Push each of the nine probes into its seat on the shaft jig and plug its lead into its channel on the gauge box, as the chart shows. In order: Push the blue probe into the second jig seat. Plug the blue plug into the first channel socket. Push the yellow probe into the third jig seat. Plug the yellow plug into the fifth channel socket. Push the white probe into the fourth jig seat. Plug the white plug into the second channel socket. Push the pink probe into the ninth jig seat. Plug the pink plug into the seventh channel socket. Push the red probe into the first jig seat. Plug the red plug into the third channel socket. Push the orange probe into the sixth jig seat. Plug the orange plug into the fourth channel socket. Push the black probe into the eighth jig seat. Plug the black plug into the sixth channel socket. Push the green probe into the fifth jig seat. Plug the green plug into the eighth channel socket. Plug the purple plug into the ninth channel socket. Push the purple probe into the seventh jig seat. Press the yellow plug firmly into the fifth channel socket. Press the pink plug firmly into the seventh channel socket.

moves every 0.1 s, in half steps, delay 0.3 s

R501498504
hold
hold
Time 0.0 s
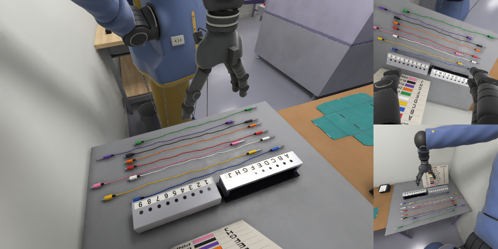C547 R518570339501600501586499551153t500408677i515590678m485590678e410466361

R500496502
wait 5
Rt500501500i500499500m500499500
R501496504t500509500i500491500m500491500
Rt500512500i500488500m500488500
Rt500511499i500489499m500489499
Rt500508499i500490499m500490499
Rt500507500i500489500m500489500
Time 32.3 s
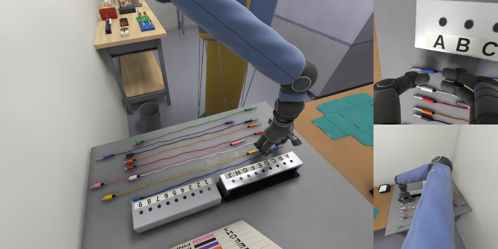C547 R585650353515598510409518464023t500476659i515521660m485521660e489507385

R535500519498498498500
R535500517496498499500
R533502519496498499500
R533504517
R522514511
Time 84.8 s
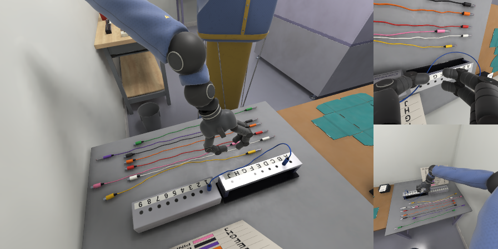C547 R535621335542591498589459521026t500475659i515523660m485523660e426505409

R534512525481446509500
R534508523481446509500
R534510525483448509500
R534512525483446509500
R534514523483446509500
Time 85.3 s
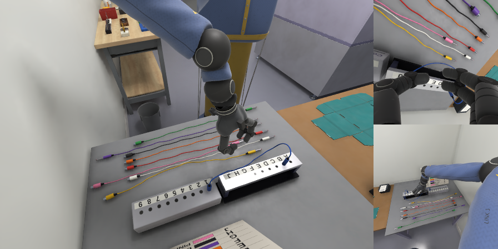C547 R544624341535594500569474567026t500475659i515523660m485523660e436496404

R534518523485446510500e559478475
R534520523485446510500e561476477
R532524524485446508500e560482479
R530530524487444508500
R527536520487444508500
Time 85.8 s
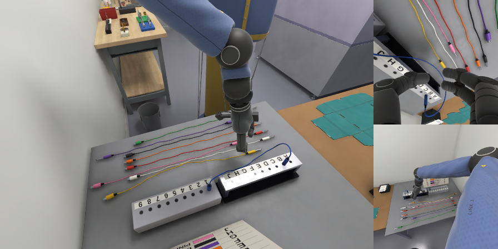C547 R552628347528596501530491595026t500475659i515523660m485523660e449490398

R525548518487446508500
R521560517491460507500
R518562513495476505500e528548484
R512554510496488503500e506570489
R507542507
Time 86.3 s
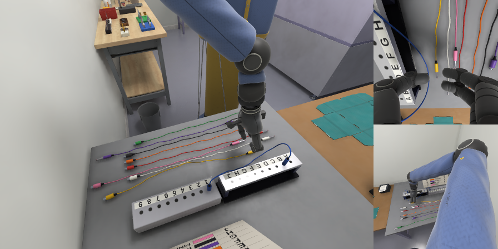C547 R559638352520598501480503598026t500475659i515523660m485523660e464488393

R505522505
hold
hold
R502498502
hold
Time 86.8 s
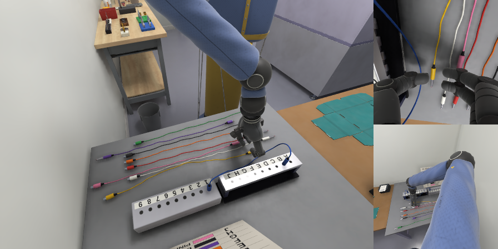C547 R561650354518598501468505595026t500475659i515523660m485523660e468499390

R504506499500504500500t500503499i500498499m500498499
R508512499500506498500t500502500i500498500m500498500
R512518498502506498500t500503499i500498499m500498499
R512516498500506500500t500505498i500496499m500496499
R508518501t500501500i500499500m500499500
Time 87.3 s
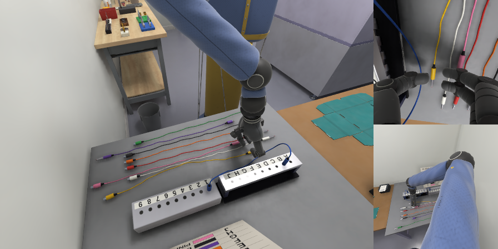C547 R562651354518598500469505595025t500476658i515523660m485523660e468499390

R505520503t500502500i500498500m500498500
R502520502500500500500t500498501i500502501m500501501
R502514500t500498501
R502512500
R502510502
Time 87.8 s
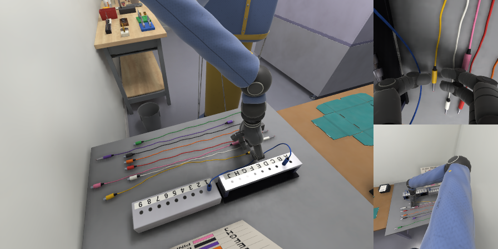C547 R563656353518598500473505596018t500480658i515520659m485520659e469505389

R503506504
R502504502
R502504502i500501502
hold
Rt500505500i500498502m500496500
